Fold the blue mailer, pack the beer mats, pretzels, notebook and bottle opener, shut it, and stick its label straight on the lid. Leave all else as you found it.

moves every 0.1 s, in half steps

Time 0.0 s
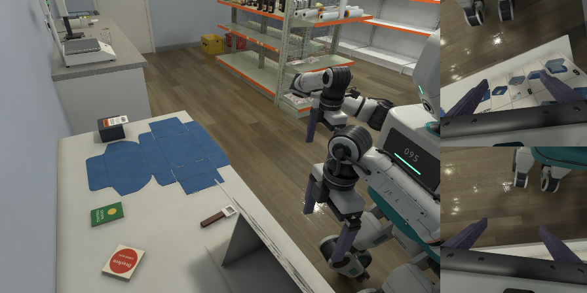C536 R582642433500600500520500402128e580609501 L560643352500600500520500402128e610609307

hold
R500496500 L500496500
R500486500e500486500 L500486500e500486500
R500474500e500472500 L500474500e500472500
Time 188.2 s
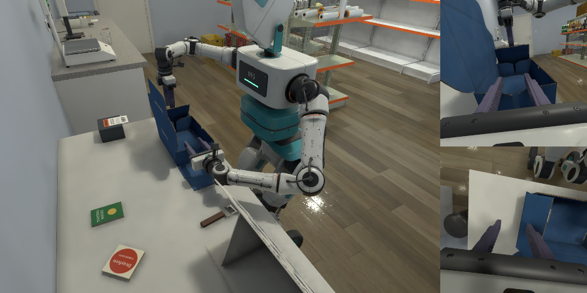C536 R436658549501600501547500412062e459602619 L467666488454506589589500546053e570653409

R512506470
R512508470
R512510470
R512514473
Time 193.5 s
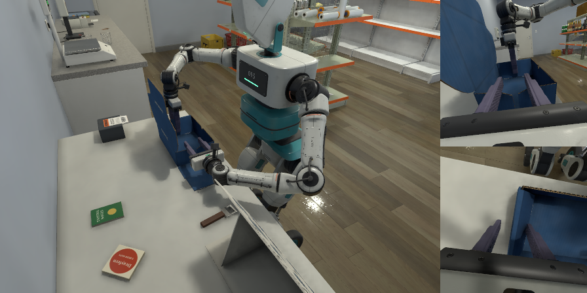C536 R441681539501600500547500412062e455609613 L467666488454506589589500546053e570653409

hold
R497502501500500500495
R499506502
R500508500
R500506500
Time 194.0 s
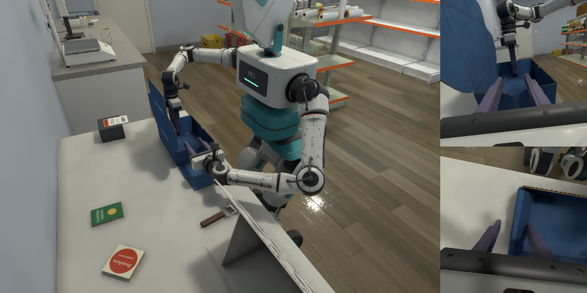C536 R441681539501600500547500412062e455609613 L467666488454506589589500546053e570653409

hold
hold
R499502502502500501495
hold
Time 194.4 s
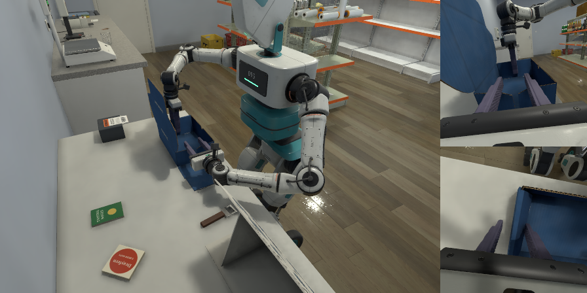C536 R441682539501600500547500412054e455609613 L467666488454506589589500546053e570653409

R500502500500500500495
hold
R497502501500500500495
hold
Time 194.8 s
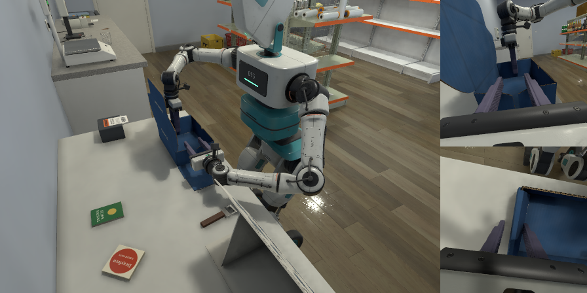C536 R441682539501600500547500412044e455609613 L467666488454506589589500546053e570653409

R497502501503500499495
hold
R496502503502500501495
hold
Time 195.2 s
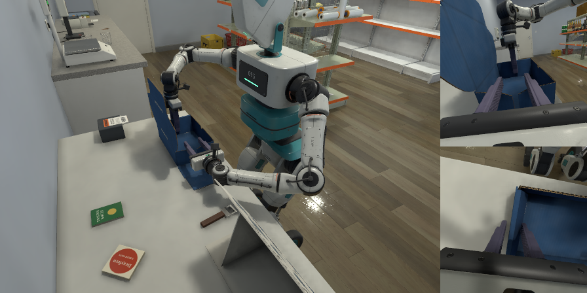C536 R441682539501600501547500412035e455609613 L467666488454506589589500546053e570653409

R498502504500500500495
hold
R497502501502500501495
hold
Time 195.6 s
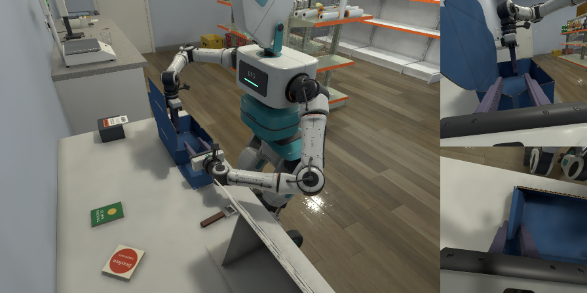C536 R441682539501600500547500412026e455609613 L467666488454506589589500546053e570653409

R497502501500500500495
hold
hold
R497502501504500502495
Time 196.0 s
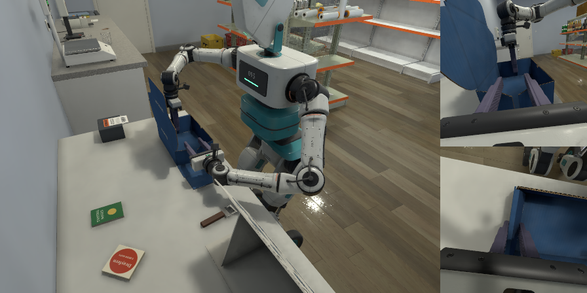C536 R441682539502600499547499412024e455609613 L467667488454506588589500546053e570653409

hold
hold
R497502501504500502505
hold
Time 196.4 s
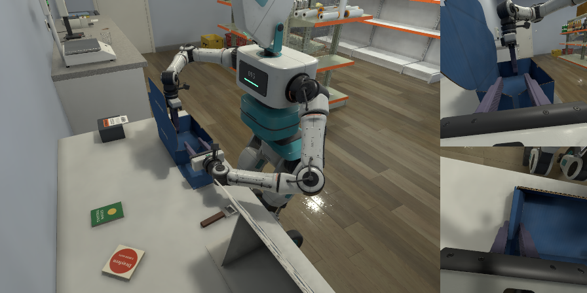C536 R441682539501600500547499412023e455609613 L467667488454506588589500546053e570653409

hold
hold
R497502501504500502490
hold
